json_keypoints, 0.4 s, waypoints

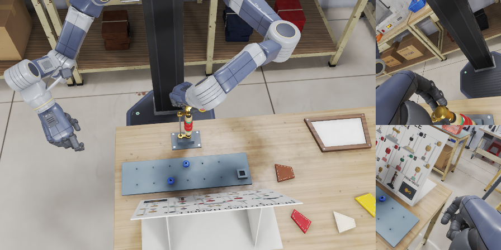R 529 -270 203, -9 33 -94, 97 26 0, 28, tips 16 17 107, 16 76 108, 6 44 74, -10 40 66, -22 39 59. L 442 54 196, -1 0 -100, 89 46 -1, 17, tips 15 -31 124, 24 -63 125, 6 -63 125, -10 -42 56, -22 -42 51. Base. Camera 1102 -10 1101, -55 5 -83, 9 100 0
{"right": {"points": [539.6, -310.1, 316.0, 505.9, -276.4, 203.4, 551.7, -264.0, 203.4], "thumb": [16.1, 17.4, 106.5], "index": [16.3, 76.3, 107.6], "middle": [6.3, 43.6, 74.1], "ring": [-9.9, 39.9, 65.8], "little": [-21.5, 39.2, 59.4]}, "left": {"points": [442.7, 54.4, 315.7, 458.3, 62.4, 195.6, 425.7, 45.4, 195.9], "thumb": [15.3, -31.1, 124.0], "index": [24.2, -62.6, 125.3], "middle": [6.4, -63.2, 125.2], "ring": [-10.5, -42.4, 56.0], "little": [-21.9, -42.1, 50.9]}, "base": [0.0, 0.0, 0.000]}

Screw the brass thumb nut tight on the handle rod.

{"right": {"points": [539.2, -310.4, 316.0, 505.5, -276.6, 203.4, 551.4, -264.2, 203.4], "thumb": [16.2, 17.3, 106.6], "index": [16.0, 76.8, 107.3], "middle": [6.3, 43.7, 73.7], "little": [-21.6, 39.2, 59.3]}, "left": {"points": [442.4, 53.3, 315.5, 462.8, 58.7, 195.5, 422.7, 48.2, 195.4], "thumb": [15.2, -28.2, 124.3], "index": [24.9, -65.9, 125.5], "middle": [6.5, -66.5, 125.1], "ring": [-10.4, -41.8, 56.1], "little": [-21.5, -42.1, 50.8]}, "base": [0.0, 0.1, 0.000]}
